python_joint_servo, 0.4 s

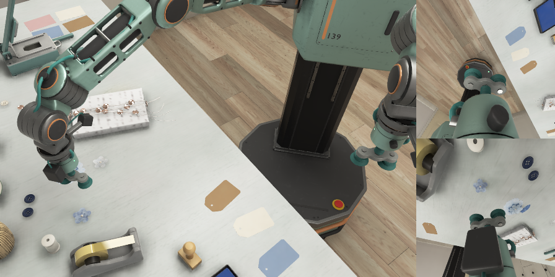R joints 113 33 -20 49 -20 -61 -14, 602 -607 843, 1 7 -100, -9 -99 -7, 40. L joints 137 -8 47 78 48 -55 -2, 553 -10 1013, 0 0 -100, 0 -100 0, 40. Torso joints 581. Camera 1004 -238 1554, -63 -11 -77, -19 98 2
right.servo_j([1.979, 0.568, -0.346, 0.861, -0.352, -1.064, -0.252])
right.gripper.move(0.040)
left.servo_j([2.384, -0.139, 0.812, 1.358, 0.845, -0.959, -0.029])
left.gripper.move(0.040)
torso.move(0.581)

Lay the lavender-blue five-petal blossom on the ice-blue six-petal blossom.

right.servo_j([1.910, 0.531, -0.248, 0.738, -0.316, -1.137, -0.203])
